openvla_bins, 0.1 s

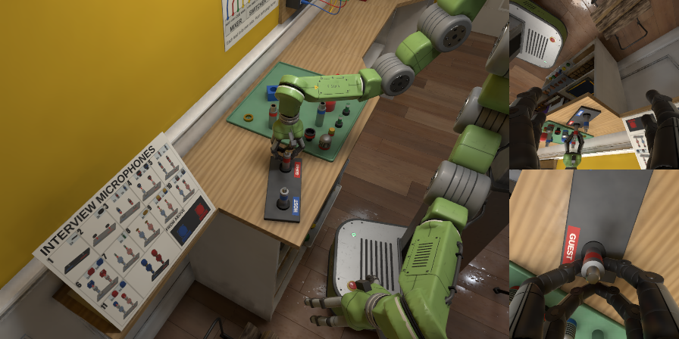R 101 -54 1199, 0 65 76, -99 11 -10, 18, tips 17 -18 145, 18 17 146, -18 6 146, -18 -4 146. L 189 275 773, -18 21 96, -94 26 -23, 126, tips 18 74 147, 18 -74 147, -18 -74 147, -18 74 147. Base. Camera 946, 0 -65 -76

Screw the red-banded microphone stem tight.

129 128 128 128 138 139 8 128 128 128 128 128 128 128 128 128 128 128 128 128 128 128 128 128 128 255 128 128 128 128 128 128 128 128 128 128 128 128 128 128 128
